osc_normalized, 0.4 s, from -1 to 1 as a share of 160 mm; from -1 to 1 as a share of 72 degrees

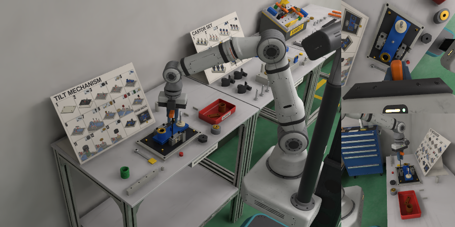R 489 228 142, 1 0 -100, -87 -48 -1, 17. Camera -320 1263 1081, 51 -64 -57, -78 -62 0

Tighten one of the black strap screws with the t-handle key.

[0.007, 0.015, 0.000, -0.002, -0.001, 0.560, 0.99]
